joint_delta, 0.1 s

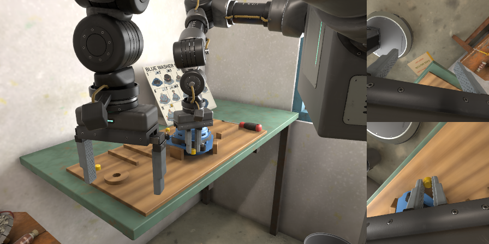R joints 98 16 -123 120 -60 -8 -119, 414 -143 81, 0 0 -100, 79 61 0, 17. L joints 112 41 -114 130 -72 7 86, 420 271 205, 0 0 -100, 100 1 0, 110. Torso joints 767. Base. Camera 217 611 430, 27 -91 -32, -96 -29 -1

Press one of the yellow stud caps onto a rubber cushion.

R546573480564504505458483 L502500501501499501501500 T499 B500500500
